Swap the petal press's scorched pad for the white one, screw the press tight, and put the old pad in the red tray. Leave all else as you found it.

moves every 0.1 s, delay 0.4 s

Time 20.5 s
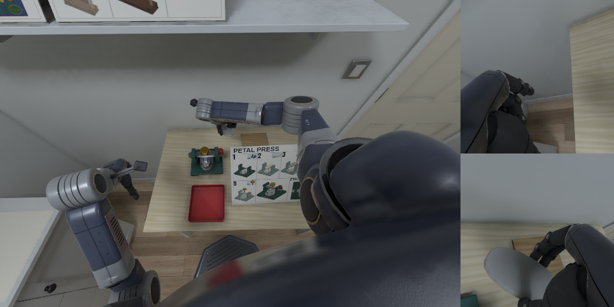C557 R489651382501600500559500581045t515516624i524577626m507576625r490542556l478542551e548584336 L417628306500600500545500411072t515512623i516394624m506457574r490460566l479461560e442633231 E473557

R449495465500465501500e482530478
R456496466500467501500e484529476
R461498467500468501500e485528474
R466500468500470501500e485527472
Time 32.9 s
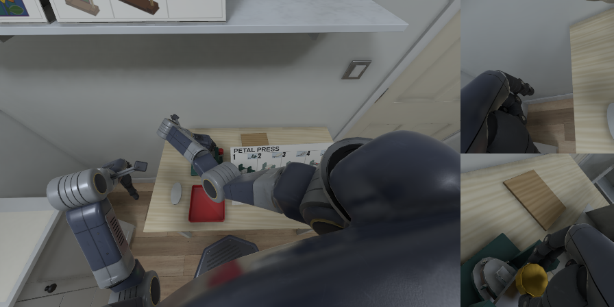C557 R468668364501600500595500533037t515519625i524571626m506571626r490540566l479539559e493609296 L417628306500600500545500411072t515512623i516394624m506457574r490460566l479461560e442633231 E473557

R501499499500486500500i498483495m500486495r500500497
R501499500500486500500t499531490r500500497l501500498
R501499500501486500500t498531490r500500497l500500498
R500499501501486500500t495531490r500500497l500500498
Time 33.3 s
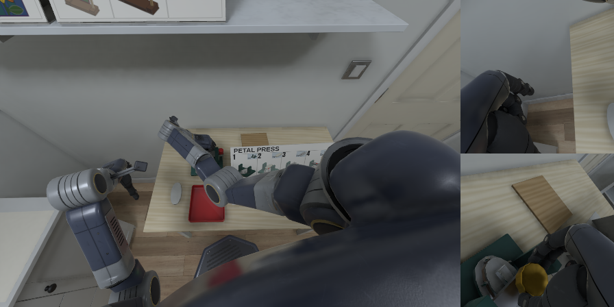C557 R468668364500600499590500543034t517521624i523570625m506570625r490540564l479540558e495612294 L417628306500600500545500411072t515512623i516394624m506457574r490460566l479461560e442633231 E473557

R500499501500485500500e508509490
R500499500500485500500t494531490m500488496r500501497l500501498
R500499500501485500500
R500499500501486500500t493531490l500501498
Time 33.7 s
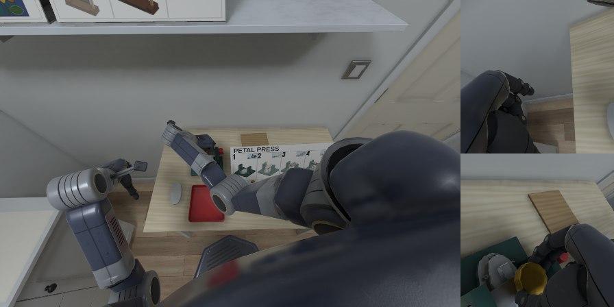C557 R468668364501600500580500561033t521521624i523570625m506568624r490540561l479540555e499617290 L417628306500600500545500411072t515512623i516394624m506457574r490460566l479461560e442633231 E473557

R501499500500486500500
R501500499500486500500i499483496r499501499l500501499
R502500499500487500500
R503499499500492500500t501531490i498485496m500485494l500501499
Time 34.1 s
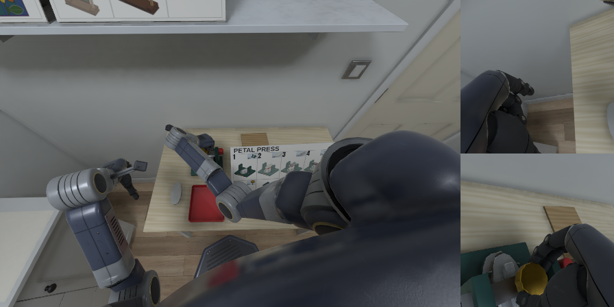C557 R468668364501600500565500576033t518521624i523570625m505569625r490541558l479541553e503621286 L417628306500600500545500411072t515512623i516394624m506457574r490460566l479461560e442633231 E473557

Rt503530490m500484494r500502499
hold
hold
R501500499499486501500
